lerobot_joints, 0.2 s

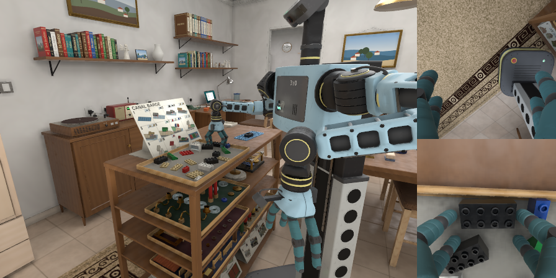R joints -48 46 47 119 -119 96 36, 245 -513 25, 0 0 -100, -74 67 0, 69, tips 19 -43 131, 19 42 132, -19 42 131, -19 -42 131. L joints 74 100 -95 137 -103 74 -52, 283 342 59, 0 0 -100, 0 -100 0, 112, tips 19 66 131, 19 -66 131, -19 -66 131, -19 66 131. Torso joints 731. Base. Camera 544 734 421, -19 -94 -27, -98 20 -2
{"right_j1.pos": -47.6, "right_j2.pos": 46.3, "right_j3.pos": 47.4, "right_j4.pos": 118.9, "right_j5.pos": -119.2, "right_j6.pos": 96.3, "right_j7.pos": 36.4, "right_grip.pos": 62, "right_thumb_x.pos": 18.8, "right_thumb_y.pos": -42.7, "right_thumb_z.pos": 131.4, "right_index_x.pos": 18.6, "right_index_y.pos": 42.4, "right_index_z.pos": 131.6, "right_middle_x.pos": -18.6, "right_middle_y.pos": 42.3, "right_middle_z.pos": 131.5, "right_ring_x.pos": -18.6, "right_ring_y.pos": -42.3, "right_ring_z.pos": 131.5, "left_j1.pos": 73.9, "left_j2.pos": 100.4, "left_j3.pos": -95.2, "left_j4.pos": 137.1, "left_j5.pos": -103.2, "left_j6.pos": 73.8, "left_j7.pos": -51.6, "left_grip.pos": 100, "left_thumb_x.pos": 18.5, "left_thumb_y.pos": 66.1, "left_thumb_z.pos": 131.0, "left_index_x.pos": 18.6, "left_index_y.pos": -66.1, "left_index_z.pos": 131.0, "left_middle_x.pos": -18.6, "left_middle_y.pos": -66.1, "left_middle_z.pos": 131.0, "left_ring_x.pos": -18.6, "left_ring_y.pos": 66.1, "left_ring_z.pos": 131.0, "t1.pos": 730.7, "forward.pos": 0.0, "left.pos": 0.0, "turn_left.pos": 0.0}

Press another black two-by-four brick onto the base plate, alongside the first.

{"right_j1.pos": -47.6, "right_j2.pos": 46.2, "right_j3.pos": 47.0, "right_j4.pos": 118.8, "right_j5.pos": -119.5, "right_j6.pos": 95.9, "right_j7.pos": 36.4, "right_grip.pos": 62, "right_thumb_x.pos": 18.8, "right_thumb_y.pos": -43.0, "right_thumb_z.pos": 131.4, "right_index_x.pos": 18.6, "right_index_y.pos": 42.7, "right_index_z.pos": 131.6, "right_middle_x.pos": -18.6, "right_middle_y.pos": 42.7, "right_middle_z.pos": 131.5, "right_ring_x.pos": -18.6, "right_ring_y.pos": -42.7, "right_ring_z.pos": 131.5, "left_j1.pos": 73.9, "left_j2.pos": 100.4, "left_j3.pos": -95.2, "left_j4.pos": 137.1, "left_j5.pos": -103.2, "left_j6.pos": 73.8, "left_j7.pos": -51.6, "left_grip.pos": 100, "left_thumb_x.pos": 18.5, "left_thumb_y.pos": 66.1, "left_thumb_z.pos": 131.0, "left_index_x.pos": 18.6, "left_index_y.pos": -66.1, "left_index_z.pos": 131.0, "left_middle_x.pos": -18.6, "left_middle_y.pos": -66.1, "left_middle_z.pos": 131.0, "left_ring_x.pos": -18.6, "left_ring_y.pos": 66.2, "left_ring_z.pos": 131.0, "t1.pos": 730.7, "forward.pos": 0.0, "left.pos": 0.0, "turn_left.pos": 0.0}
